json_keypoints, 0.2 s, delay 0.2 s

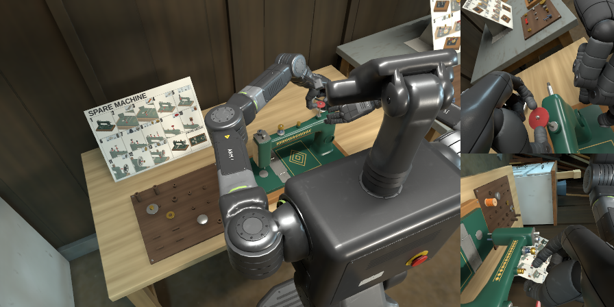R 400 -213 280, 66 32 -68, -27 94 19, 10, tips 15 29 124, 15 64 125, 6 43 75, -10 40 66, -22 39 59. L 480 -222 273, -8 -6 -100, -18 98 -5, 15, tips 17 -25 107, 17 -67 108, 6 -45 64, -10 -42 58, -22 -42 52. Base. Camera -245 318 1036, 64 -18 -75, -36 -93 -8
{"right": {"points": [320.9, -251.8, 362.1, 403.9, -227.3, 277.6, 395.9, -199.2, 283.1], "thumb": [14.8, 29.2, 124.4], "index": [15.3, 64.5, 125.3], "middle": [6.3, 43.4, 74.6], "ring": [-9.8, 39.9, 65.8], "little": [-21.7, 39.3, 59.3]}, "left": {"points": [489.1, -214.7, 392.7, 476.8, -205.2, 272.5, 483.3, -239.7, 274.2], "thumb": [16.6, -25.4, 106.7], "index": [17.4, -66.5, 108.4], "middle": [6.1, -44.5, 64.2], "ring": [-9.7, -42.4, 57.5], "little": [-21.5, -41.5, 52.0]}, "base": [0.0, 0.0, 0.000]}

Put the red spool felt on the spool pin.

{"right": {"points": [320.9, -251.6, 362.1, 404.0, -227.3, 277.6, 395.9, -199.0, 283.2], "thumb": [14.7, 29.6, 124.4], "index": [14.8, 65.2, 125.9], "middle": [6.2, 43.3, 74.6], "ring": [-9.8, 40.2, 65.1], "little": [-21.6, 39.3, 59.4]}, "left": {"points": [489.2, -214.6, 389.4, 477.3, -206.9, 269.2, 483.0, -237.6, 270.7], "thumb": [16.4, -27.2, 105.8], "index": [18.0, -62.2, 106.8], "middle": [6.1, -44.6, 64.2], "ring": [-9.8, -42.2, 57.5], "little": [-20.8, -40.8, 52.6]}, "base": [-0.1, 0.0, 0.000]}
